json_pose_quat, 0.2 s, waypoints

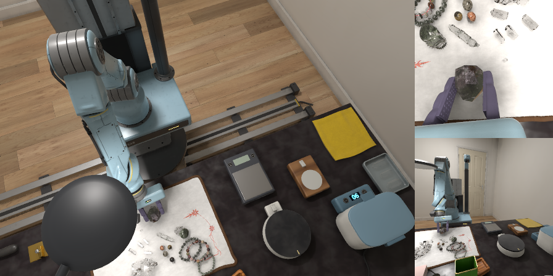R 517 -61 33, 59 3 -80, 4 -100 -1, 40. Camera 746 44 970, -39 17 -91, 39 92 0
{"arm": {"position": [0.517, -0.061, 0.033], "rotation": [0.011, -0.950, -0.017, -0.313], "gripper": 0.040}}

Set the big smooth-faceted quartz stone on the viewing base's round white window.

{"arm": {"position": [0.519, -0.047, 0.069], "rotation": [0.009, -0.950, -0.014, -0.313], "gripper": 0.030}}
